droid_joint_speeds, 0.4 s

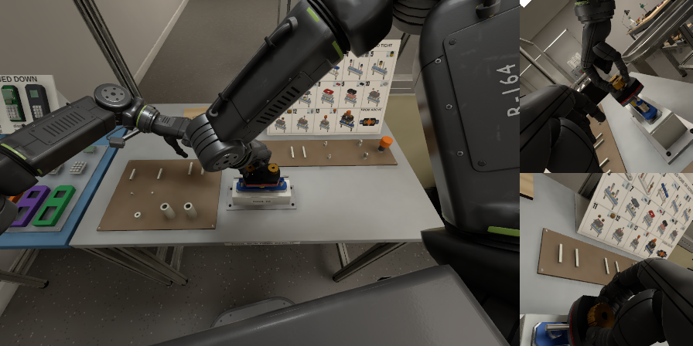R joints 129 6 -130 120 90 -75 149, 430 -62 137, 0 0 -100, 69 -73 -1, 18, tips 13 24 104, 20 55 105, 5 55 105, -8 35 47, -18 35 43. L joints 78 34 -85 71 144 -74 -87, 517 62 133, -15 -40 -90, 32 84 -43, 46, tips 12 1 103, 13 -79 103, 5 -36 62, -8 -33 55, -18 -32 50. Torso joints 739. Base. Head -13 53. Camera 126 -15 534, 58 -14 -80, -23 -97 0

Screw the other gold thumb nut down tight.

[0.01, -0.37, -0.35, -0.75, 1.35, -0.15, 0.72, 0.95, -0.001, 0.000, 0.002, 0.000, 0.000, 0.000, 0.000, 0.000, 0.000, 0.000, 0.003, -0.001, 0.000, 0.000, 0.000, 0.00, 0.01, 0.00, 0.01, 0.00, 0.01, 0.00, 0.43, 0.000, 0.000, 0.000, 0.000, 0.000, 0.000, 0.000, 0.000, 0.000, 0.000, 0.000, 0.000, 0.000, 0.000, 0.000, 0.000, 0.000, 0.000, 0.000, 0.00, 0.00]
